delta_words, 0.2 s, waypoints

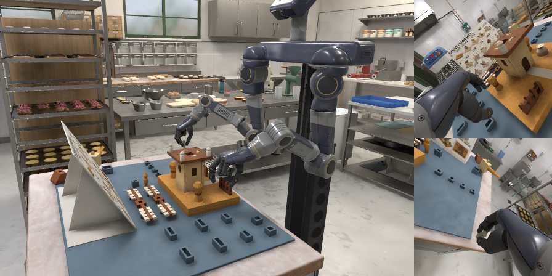R -107 476 1505, 0 100 1, -97 0 -23, 6, tips 15 37 123, 24 57 125, 6 59 125, -10 40 58, -21 40 53. L 58 426 949, -31 95 -2, 95 31 4, 48, tips 14 -15 124, 24 -78 125, 6 -78 125, -10 -40 66, -21 -39 60. Base. Camera 1448, 0 28 96, 100 -1 0

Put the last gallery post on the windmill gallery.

R right 8 up 34 near 35 tipaway 0 close 6t501516494i498491497m499490495r500501498l500501499 L right 0 close 1t500500500i500500500r500500500l500500500 B500500500
